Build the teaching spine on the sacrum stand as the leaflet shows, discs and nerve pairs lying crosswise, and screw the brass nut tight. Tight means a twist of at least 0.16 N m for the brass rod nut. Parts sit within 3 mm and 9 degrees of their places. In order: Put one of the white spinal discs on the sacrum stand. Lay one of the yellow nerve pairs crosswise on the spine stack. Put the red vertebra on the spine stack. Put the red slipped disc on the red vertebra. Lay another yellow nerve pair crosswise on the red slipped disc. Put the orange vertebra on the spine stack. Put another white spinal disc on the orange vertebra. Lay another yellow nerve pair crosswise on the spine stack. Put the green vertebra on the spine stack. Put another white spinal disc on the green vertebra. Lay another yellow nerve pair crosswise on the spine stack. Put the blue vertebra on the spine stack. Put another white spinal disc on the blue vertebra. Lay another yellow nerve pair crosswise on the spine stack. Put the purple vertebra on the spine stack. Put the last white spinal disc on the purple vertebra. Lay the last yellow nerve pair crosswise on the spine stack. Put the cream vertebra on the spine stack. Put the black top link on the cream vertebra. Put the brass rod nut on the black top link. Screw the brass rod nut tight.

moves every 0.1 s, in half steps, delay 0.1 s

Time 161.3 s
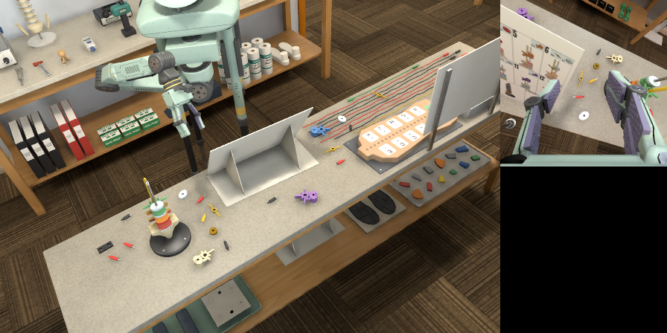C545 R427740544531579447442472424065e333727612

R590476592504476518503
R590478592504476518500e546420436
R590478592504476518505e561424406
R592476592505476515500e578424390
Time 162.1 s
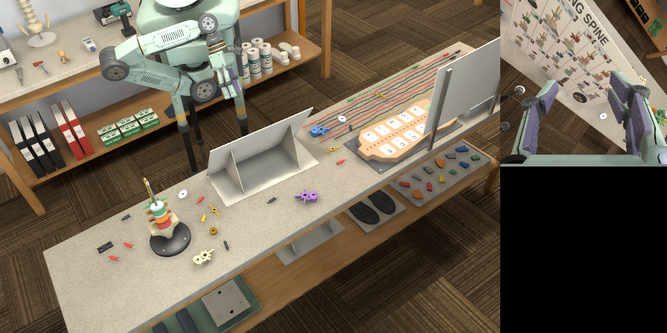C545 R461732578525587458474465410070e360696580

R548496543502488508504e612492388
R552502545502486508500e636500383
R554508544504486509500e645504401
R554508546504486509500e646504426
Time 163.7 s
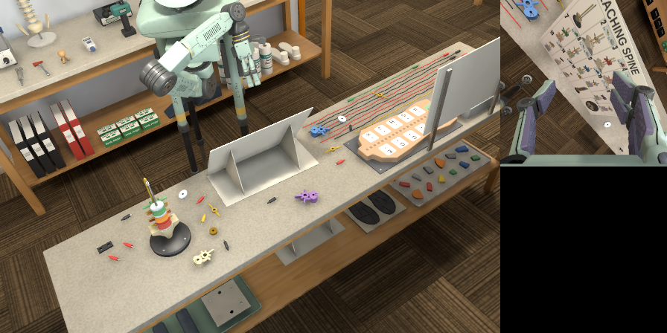C545 R477733591522591464492465407076e401697550

R449514447503494504500
R431518430503492505500e415584474
R423520422502490508500e373572509
R418520419500490508500e347556549
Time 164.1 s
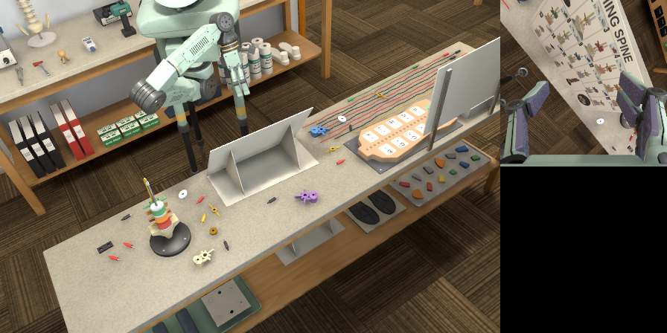C545 R463737577521592467499467406092e382713547

R419518421499492506500e350546575
R418520419501492506500e360542594
R419520421501490506500e381532608
R418520419502490508500e399522614
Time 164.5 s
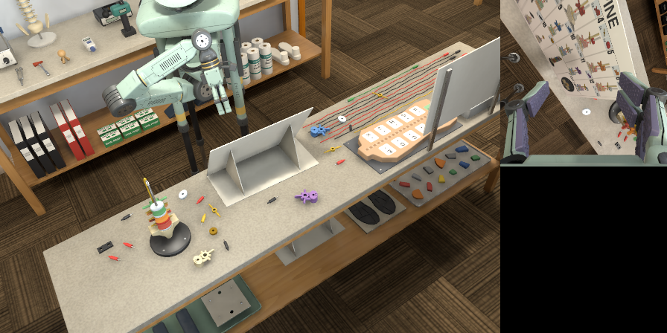C545 R445741560519593470507468405092e353722566

R420518418501492506500e424518601
R423520420501490506500e448520578
R434532428502484510500e467520549
R461542447502482512500e488520513
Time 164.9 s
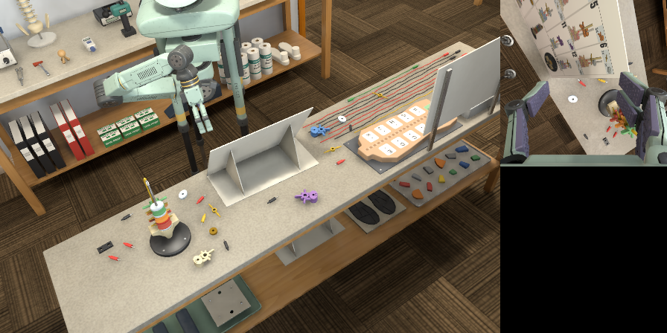C545 R429746544517595474518471406092e340727583

R514542491502482512500
R567536538502484510500
R590528563502488508500
R592526569501490506500e559454437
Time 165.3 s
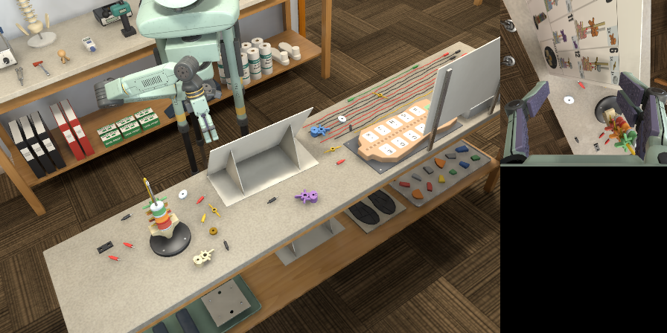C545 R439754548513597478531475408092e346723575

R591526567503490504500e570456431
R593524567503490504500e582452430
R594524571503490504500e601466416
R592526569505490503500e619492403
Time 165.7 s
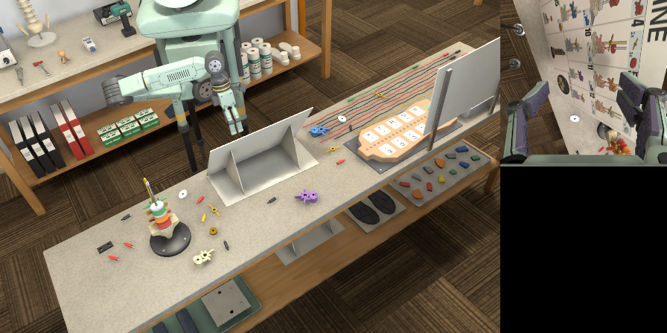C545 R459760563511597480538478410092e364713560

R593526569505488503500e641504400
R593524569505488503500e654510412
R592524571505490503500e663516426
R589524568503490504500e659516450
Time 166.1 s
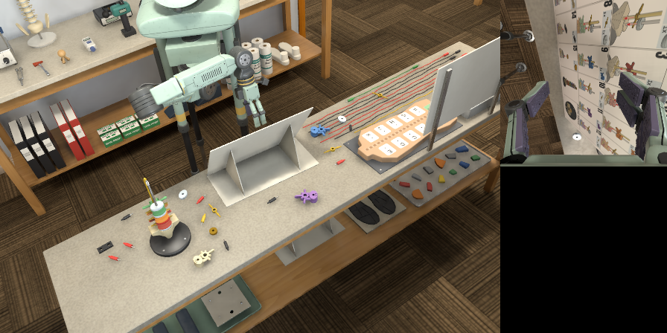C545 R479765577509598484546482413092e396714541

R592526569502488502500e659514470
R592524569504490501500e652518486
R592524569505490503500e641510502
R592526569505488503500e631498521
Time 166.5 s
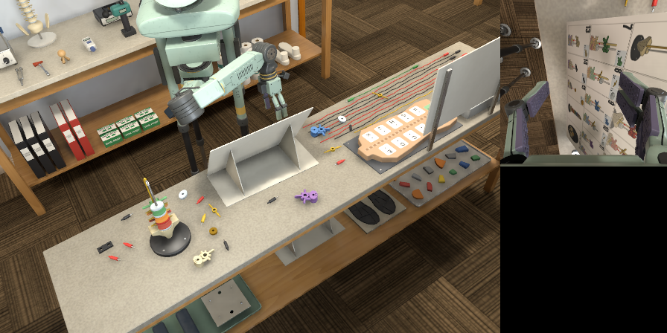C545 R499771592507599487553486417092e430717537

R591524567502488502500e624508526
R591522565504490501500e626536526
R591524565504490501500e617536534
R591526567504490501500e605522546
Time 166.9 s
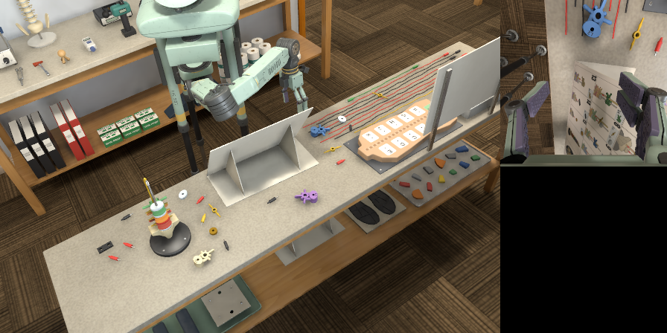C545 R518776607505599490560489421092e458721543

R591524567504490501500e597516554
R591524567504490501500e589518557
R593524569504488501500e586520564
R593524567504488499500e581526567
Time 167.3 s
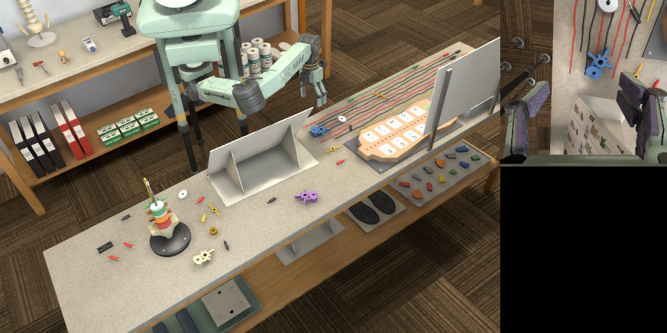C545 R538782622502600493567493426092e479725557

R590524563504490499500e571522569
R591526565504490501500e568524576
R591524565504490501500e562516583
R593524567504488499500e557516589
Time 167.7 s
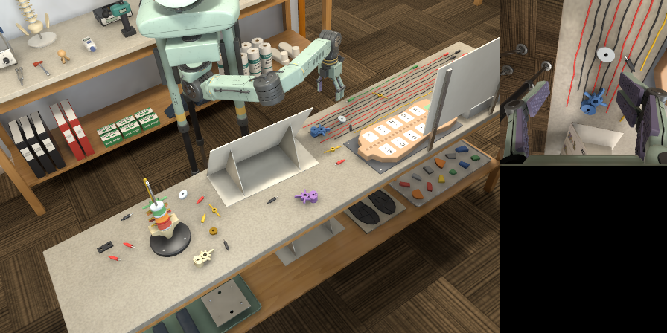C545 R558787636500600496572497431092e494730574

R593524565504490499500
R590524563506490499500
R581522557506490499500
R566516546504492499500
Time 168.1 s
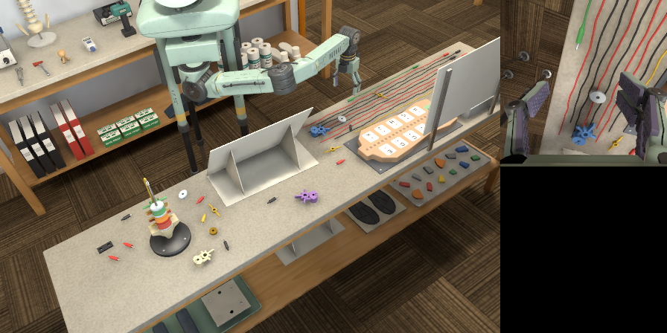C545 R576792650499600499578500437092e505736595

R544510528
R525504513
R511502502
hold
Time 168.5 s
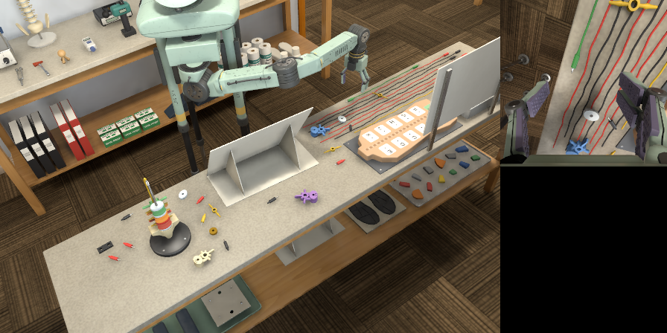C545 R582794654499600500579501438092e507738605

hold
hold
hold
hold
R502500500500498500500 B500502500
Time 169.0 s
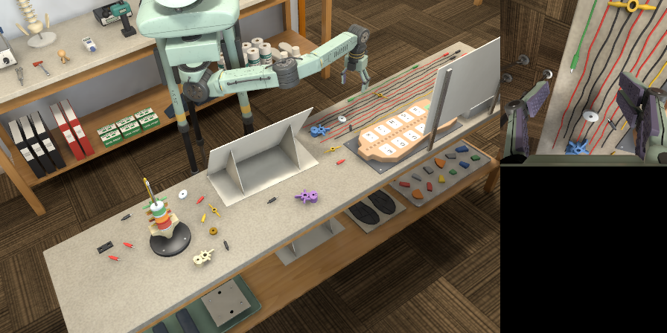C545 R582794654500600500579500438092e507738604

B498507500
R500500500 B495516500
B493524500
B492530499
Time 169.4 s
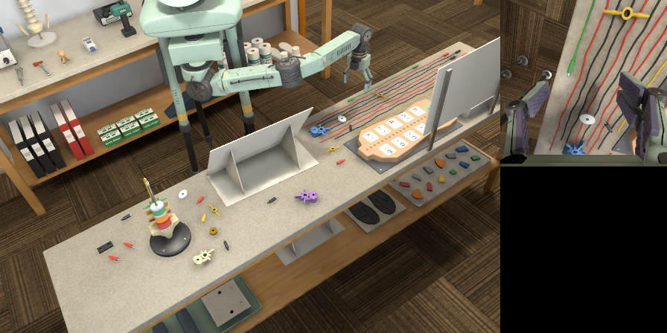C545 R588794656500600500579500439092e513738606

B490535499
B489538499
B489537500
B490534500
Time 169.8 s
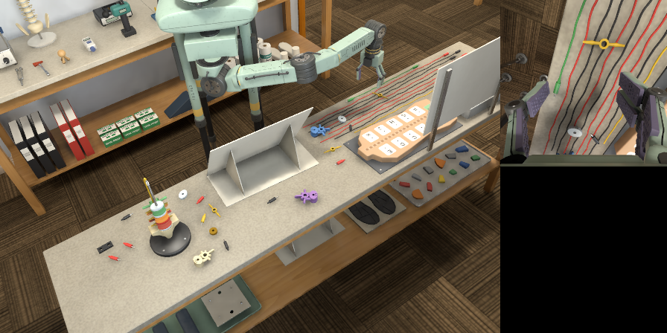C545 R604794661499600500579501439092e529738611

B491531500
B493525500
B495518500
B498509499
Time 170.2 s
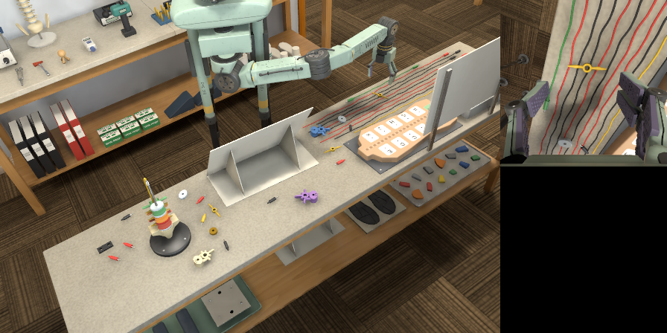C545 R615794664499600500579501439092e540738615

hold
hold
hold
hold
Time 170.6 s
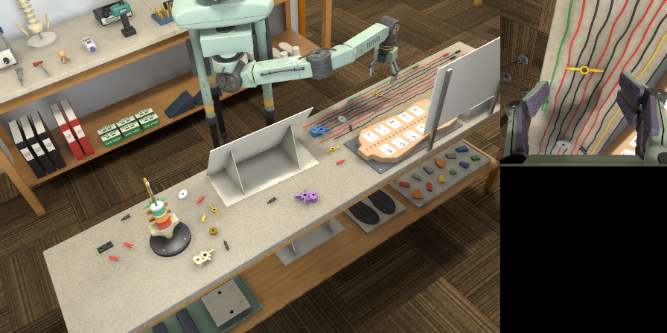C545 R615794664500600500579500439092e540738615

hold
R500500500
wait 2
R500520500
R502542502500502500500
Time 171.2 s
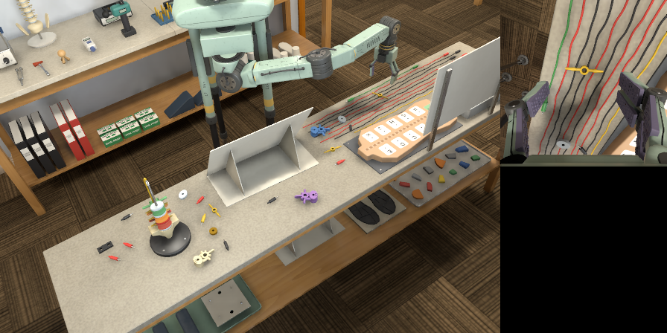C545 R616795664500600500579500439092e540739615

R502566502
R500578502
R500574500
R502562500
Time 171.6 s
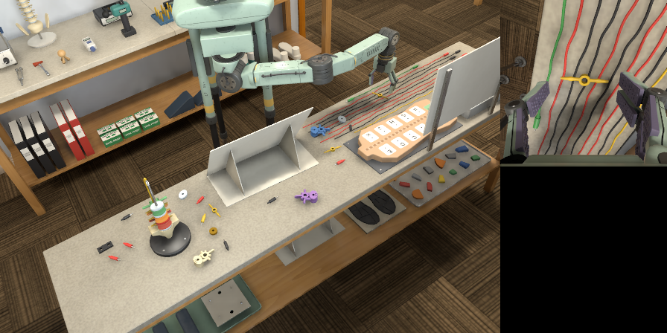C545 R616811664499600500578501438092e541746614

R500542500
R498524500
R500510498
hold
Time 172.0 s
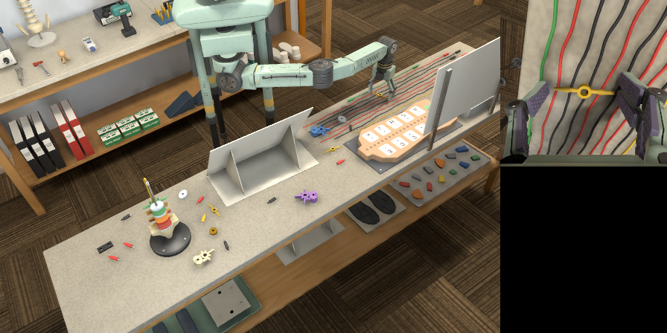C545 R616817664499600500578501438092e541749614

hold
R500500500500500500487
hold
hold
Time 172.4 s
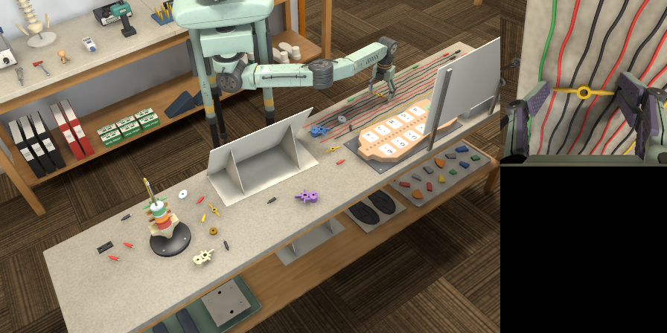C545 R616817664499600500578501438086e541749614

hold
hold
hold
R500482500
R498460498500502500500
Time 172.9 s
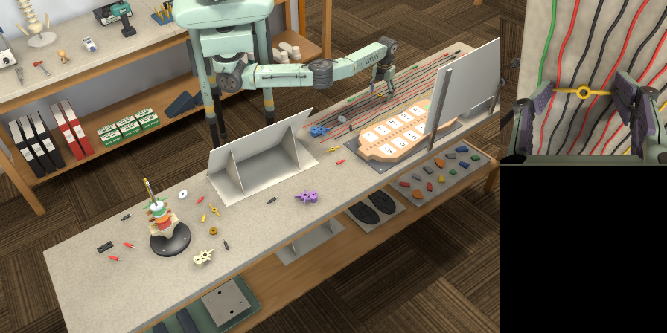C545 R616816664499600500578501438082e541749614

R485434485500506500500
R467420468500512500500
R450422447500518500500
R438432437500522500500
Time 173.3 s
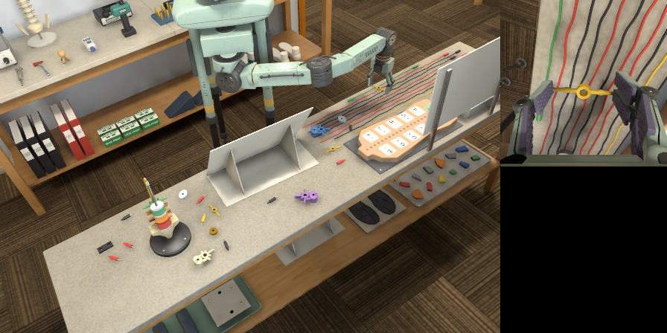C545 R610801658500600500573500432082e538740603

R435436431500524502500
R433436430500524502500
R433438432500524502500
R433440432500524502500
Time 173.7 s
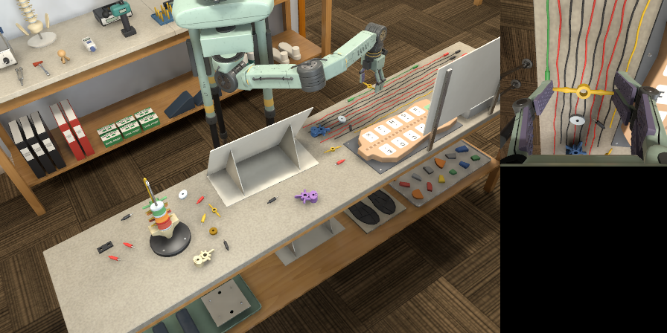C545 R595787644501600500560499420082e527730584

R436440433501524504500
R436438433501524504500
R436438433500524502500
R433438432500524502500
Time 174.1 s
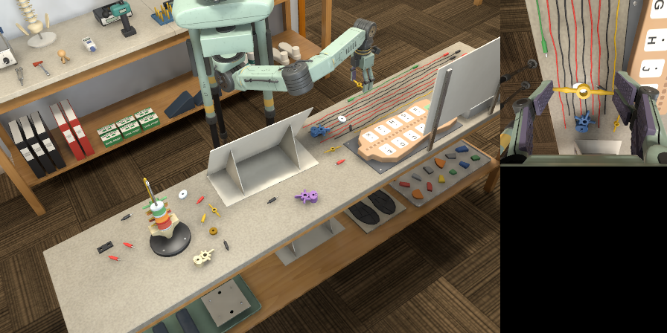C545 R581774629501600500545500410082e513722570

R433438430498524502500
R433438432498526502500
R433438432500526502500
R433438432501524504500
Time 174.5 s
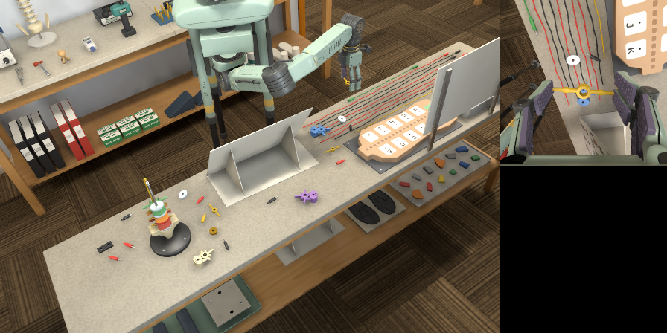C545 R567760615501600500527500404082e495714560

R435438431501524504500
R433436432500524502500
R433436432500524502500
R433440432500524502500
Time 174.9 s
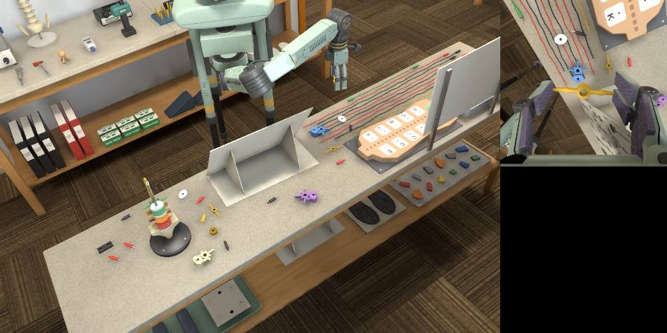C545 R552747601501600500510500400082e477709555

R432444428500524502500e419490484
R428448427500524502500e420496486
R426456425500526502500
R427466423498526502500
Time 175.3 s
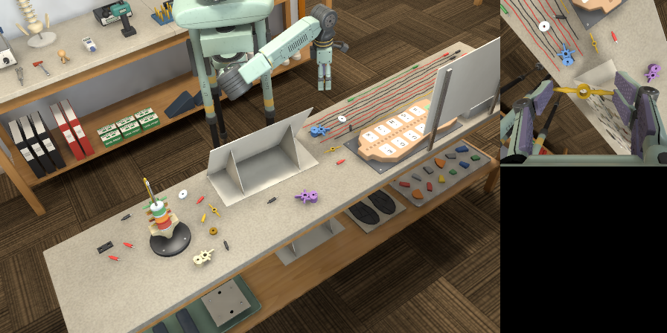C545 R537736585501600501491501400082e459707552

R425474421498524502500
R422482418500524502500
R423492420500524502500
R420496418500526500500
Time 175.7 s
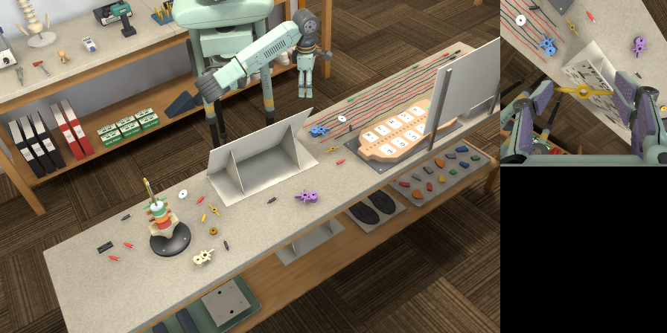C545 R520732568500600501473501404082e440709551

R421500420498524500500
R420500418498524502500e415500523
R423500422500524502500e424496528
R420500418500524500500e430502526
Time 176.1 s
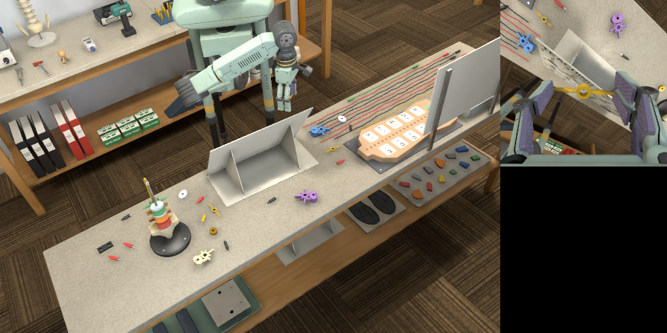C545 R503732551500600501456501410082e422711555

R423500420498522500500e436490535
R423500420498524502500e444488536
R423500424498524502500
R423500420498524500500
